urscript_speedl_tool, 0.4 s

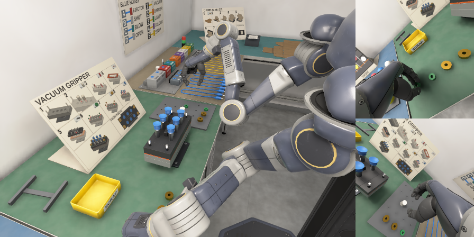R 67 417 864, -1 100 0, -98 -1 20, 32, tips 15 23 124, 24 70 125, 7 70 126, -10 40 66, -21 39 60. L -82 585 287, 0 100 0, 92 0 -39, 10, tips 15 -32 124, 24 -56 125, 6 -56 125, -10 -41 60, -21 -40 55. Base. Camera 1411, 0 57 82, 100 0 0

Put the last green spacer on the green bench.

speedl(in_tool([0.000, 0.000, 0.000, 0.00, 0.00, 0.00]), a=5) # right
rq_move(169) # right
set_thumb([0.000, 0.000, 0.000]) # right
set_index([0.000, 0.000, 0.000]) # right
set_middle([0.000, 0.000, 0.000]) # right
set_ring([0.000, 0.000, 0.000]) # right
set_little([0.000, 0.000, 0.000]) # right
speedl(in_tool([0.000, 0.000, 0.006, 0.00, 0.00, 0.00]), a=5) # left
rq_move(255) # left
set_thumb([0.001, -0.004, -0.001]) # left
set_index([0.003, -0.005, 0.002]) # left
set_middle([0.001, -0.003, 0.004]) # left
set_ring([0.000, 0.000, 0.000]) # left
set_little([0.000, 0.000, 0.000]) # left
set_base([0.000, 0.000, 0.000])
